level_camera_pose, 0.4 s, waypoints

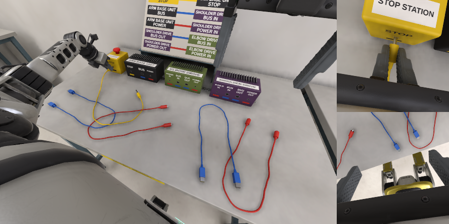R 141 108 189, 0 100 0, 87 0 -50, 110. L -327 378 657, 21 84 49, 92 0 -38, 13. Base. Head 30 49. Camera 426, 0 75 66, 100 0 0
R535527297500600500587500450110 L418594414521584549592500462013 B500500500 E500500

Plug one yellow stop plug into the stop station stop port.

L420594419521584550593500462000 B501500500 E499499
